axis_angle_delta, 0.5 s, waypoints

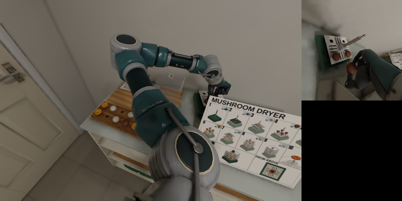R -59 -614 188, -19 15 -97, -54 -84 -2, 22, tips 17 21 107, 17 72 108, 6 44 66, -10 42 59, -21 41 53. Base. Head -68 45. Camera 82 -81 613, 26 -65 -71, -93 -37 0

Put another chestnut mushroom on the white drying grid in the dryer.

position: -9.2 -7.4 -2.2; rotation: -0.03 0.00 1.00 18.8; gripper: 0.7; thumb: 0.0 0.2 -0.1; index: 0.1 -0.4 -0.1; middle: 0.0 0.0 0.0; ring: 0.0 0.0 0.0; little: 0.0 0.0 0.0
base: 0.0 0.0 0.0
